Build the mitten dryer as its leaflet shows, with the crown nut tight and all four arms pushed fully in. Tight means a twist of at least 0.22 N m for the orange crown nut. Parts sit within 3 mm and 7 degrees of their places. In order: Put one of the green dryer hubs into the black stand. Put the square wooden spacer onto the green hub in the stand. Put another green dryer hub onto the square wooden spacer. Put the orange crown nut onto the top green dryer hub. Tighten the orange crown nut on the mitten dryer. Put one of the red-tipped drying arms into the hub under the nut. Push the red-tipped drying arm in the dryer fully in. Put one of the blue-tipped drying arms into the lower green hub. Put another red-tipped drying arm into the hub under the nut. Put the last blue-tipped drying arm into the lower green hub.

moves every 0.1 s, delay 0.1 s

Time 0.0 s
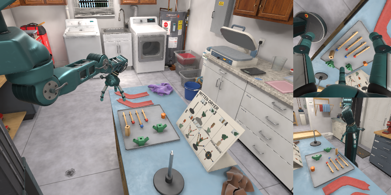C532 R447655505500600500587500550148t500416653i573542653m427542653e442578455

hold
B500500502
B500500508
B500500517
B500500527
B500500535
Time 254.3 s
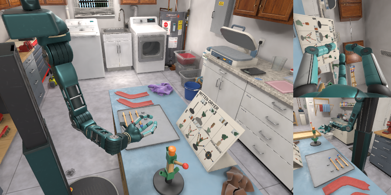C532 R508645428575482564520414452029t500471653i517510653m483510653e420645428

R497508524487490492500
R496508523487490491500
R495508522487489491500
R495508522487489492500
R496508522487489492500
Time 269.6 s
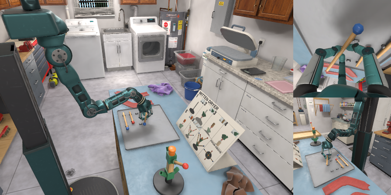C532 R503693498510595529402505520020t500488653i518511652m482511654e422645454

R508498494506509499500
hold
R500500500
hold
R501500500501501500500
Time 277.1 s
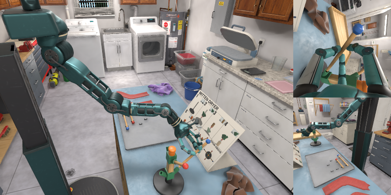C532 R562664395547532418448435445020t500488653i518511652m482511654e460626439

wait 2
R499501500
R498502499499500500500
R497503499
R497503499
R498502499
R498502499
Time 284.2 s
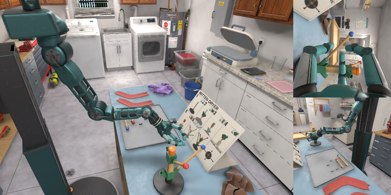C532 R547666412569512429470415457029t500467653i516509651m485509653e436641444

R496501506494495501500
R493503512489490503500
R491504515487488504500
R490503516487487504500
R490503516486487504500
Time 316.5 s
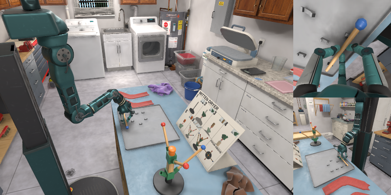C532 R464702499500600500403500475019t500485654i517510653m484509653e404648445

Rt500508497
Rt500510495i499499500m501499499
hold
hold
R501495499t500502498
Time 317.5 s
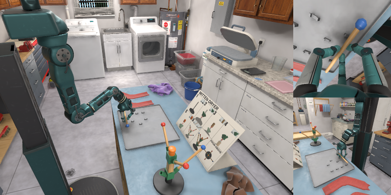C532 R466696496501600499403500476019t500486652i518510653m484510653e404648445

R509493474493505494500
R510493470491506493500
R510494467490507493500t500502500
R511495467490507493500
R511495467491507494500t500504499
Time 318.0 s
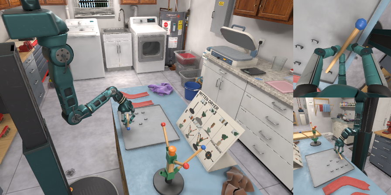C532 R473692477512597481401510487019t500485654i518510654m483510653e401648442

R509495469491506494500t500507497i499499500
R505497480494504496500t500509496
Rt500510495
hold
hold
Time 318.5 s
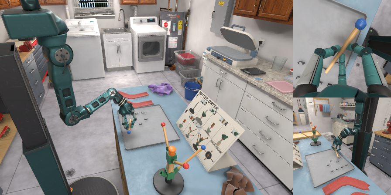C532 R474691470516595474401514491019t500487653i518510654m483510653e399648441

Rt500501499
R501500498499500499500t500502499
R504498486496503497500t500504498
R507495474492506495500t500507497i499499500
R508494468490507494500t500509496
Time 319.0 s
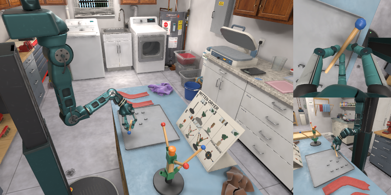C532 R476690465518593467402517495019t500486653i518510654m483510653e398648440

R508493467490507493500t500510496
R508492467490507493500
R508492466490507493500
R507492467490506494500
R506491468490506494500
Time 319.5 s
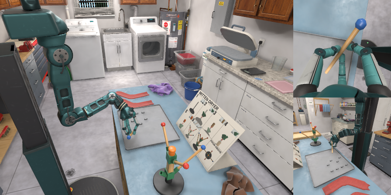C532 R481686446523583449404529503019t500487653i518510654m483510653e396648439

R506490467489507494500
R507490466489507493500
R507490467490507493500
R506491467490506494500
R505490467489506494500
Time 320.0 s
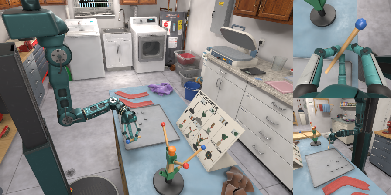C532 R484680426525567430410542508019t500487653i518510654m483510653e395648440

R504489467489507494500
R504488468490507494500
R504488468490507495500
R503489468490506495500
R503489468490506495500
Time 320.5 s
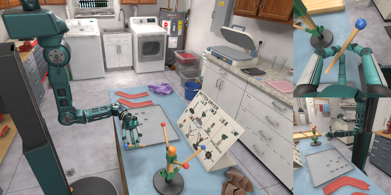C532 R486673408521551416415552511019t500487653i518510654m483510653e396648442

R504488468490507495500
R506488468490507495500
R507489468490506496500
R508490468491506496500
R509490467491506496500
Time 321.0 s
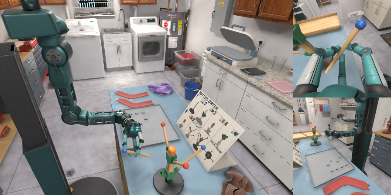C532 R490667390513534407421561511019t500487653i518510654m483510653e402648443

R509490467492505496500
R509491471493504497500
R508493475495504498500
R506494480496503498500
R505495486
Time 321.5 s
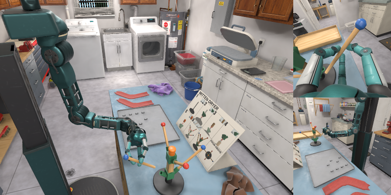C532 R494663376508524403425565510019t500487653i518510654m483510653e412648442

R506500494498500499500
R507505500
R508507502500500500500
R508507502
R507506502
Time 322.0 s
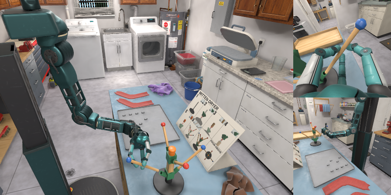C532 R497665375508522403426566509019t500487653i518510654m483510653e417647442

R504505502
R502503501
R501501500
R501501500
hold
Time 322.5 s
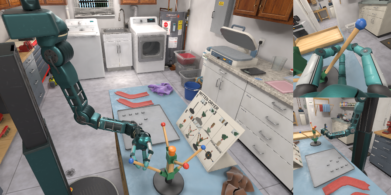C532 R499666376508523403425566509019t500487653i518510654m483510653e418647442

R500500500
hold
hold
R500500500499501500500
R501500501498502501500
R502501501497503501500
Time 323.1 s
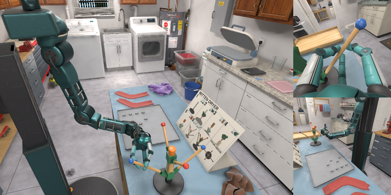C532 R499666376506521402425566510019t500487653i518510654m483510653e420646441

R501501500
R501500500498501500500
hold
R500500500500500500500
hold
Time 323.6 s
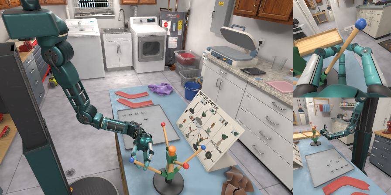C532 R499667376504519402425566509019t500487653i518510654m483510653e422646441

hold
hold
R500501500
R500501501
R501501501
R502502501
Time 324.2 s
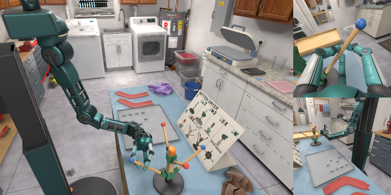C532 R499667376504519402425566510019t500487653i518510654m483510653e422646441

R502502501
R502502501
R502502500
R502503500
R502503501t500502499
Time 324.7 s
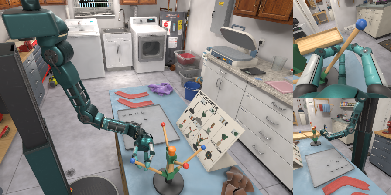C532 R501668376504519402425566509019t500487653i518510654m483510653e424645441

R502502501
R502502500t500504498
R502502500t500506497i499499500
R502503501t500508496
R503503501t500509495
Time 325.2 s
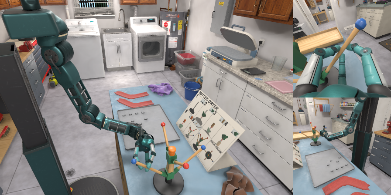C532 R502670377504519402425566509019t500486653i518510655m483510653e426645441

R503502500
hold
hold
hold
hold
hold
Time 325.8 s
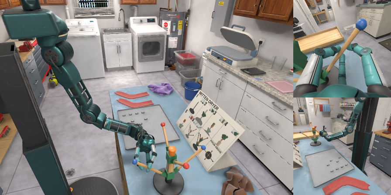C532 R502670377504519402425566510019t500487652i518511655m483510653e427645441

R499500500
hold
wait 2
R501501501
R502502501
R502502501t500501501
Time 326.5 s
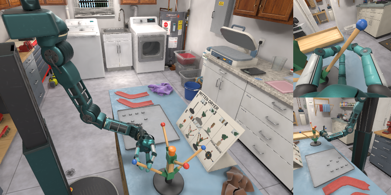C532 R503671377504519402425566510019t500487652i518511655m483510653e427645441

R502502501
R502502500t500503501
R503502500t500506499i499499500
R503502500t500508497
R503502501t500509495
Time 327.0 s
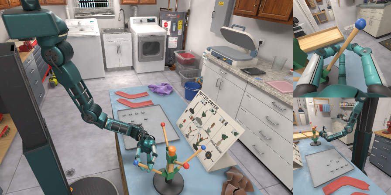C532 R504672377504519402425566509019t500486654i518511655m483510653e429644441

R502502501
R502502501
R502502501t500501499
R502502501t500501498
R502501501t500502497
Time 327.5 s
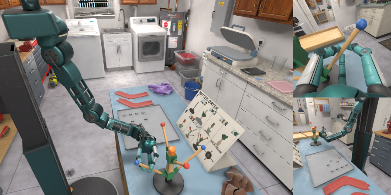C532 R505673377504519402425566510020t500486653i519511655m484509652e431643441

Rt500505497
Rt500506497i499499500
Rt500508498
Rt500496499
Rt500494498
hold
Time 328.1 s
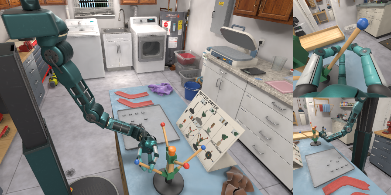C532 R505673377504519402425566510019t500485652i518510655m484509652e431643441

Rt500494498
Rt500489501
Rt500488502
hold
hold
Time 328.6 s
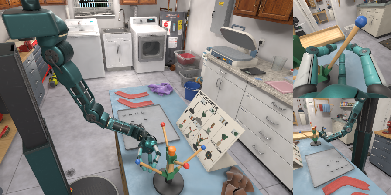C532 R505673378504519402425566509028t500471651i517510655m484509652e431643441

R500500499
hold
hold
hold
R498502500
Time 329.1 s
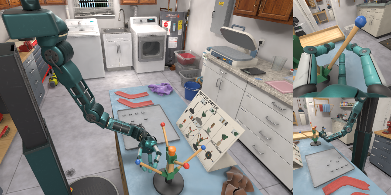C532 R505673377504519402425566510029t500469652i517510655m485509652e431643441

R496503501
R494504501
R494503502
R495501505t500499501
R496498508
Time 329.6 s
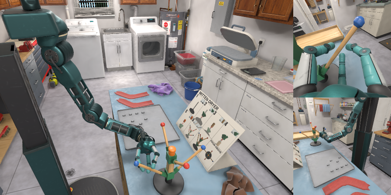C532 R503674379504519402425566509029t500469652i517510655m485509652e429644441

R495496511t500498501
R493494514t500499500
R492491517
R491489519
R490485521
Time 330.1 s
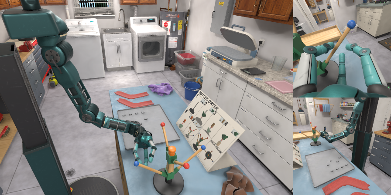C532 R499671386504519402425566510030t500467653i517510655m485509652e423646444

R490484520
R493489513500500500500
hold
hold
hold
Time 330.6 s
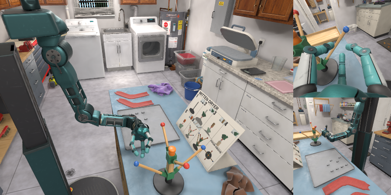C532 R496666392504519402425566509030t500467653i517510655m485509652e418647445

hold
R500499501t500506500i506503497m492505500
R500498502t500501500i511506497m487507500
R499497503t500494500i515509498m483510501
R499497503t500486500i517510500m483510501
